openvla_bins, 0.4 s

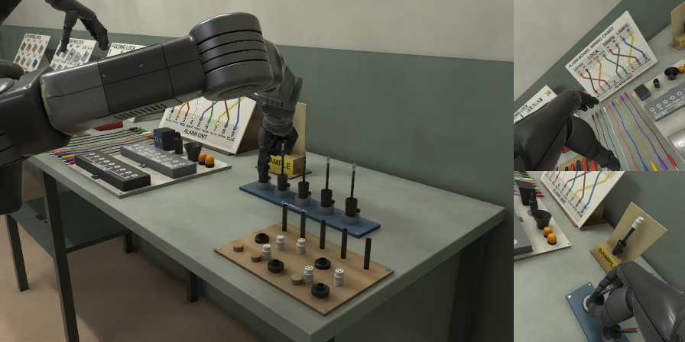R 16 -14 1074, -23 91 34, 27 -28 92, 11, tips 16 28 124, 15 62 125, 7 45 63, -10 43 56, -22 42 51. L -467 -338 1281, 0 95 32, -74 22 -64, 96, tips 15 12 123, 21 -106 124, 4 -106 125, -13 -107 122, -28 -104 102. Base. Camera 1197, 0 -95 -32

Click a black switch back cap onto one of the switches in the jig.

128 130 129 128 128 128 0 128 128 128 128 128 128 128 128 128 128 128 128 128 128 128 128 128 128 128 128 128 255 128 128 128 128 128 128 128 128 128 128 128 128 128 128 128 128 128 128
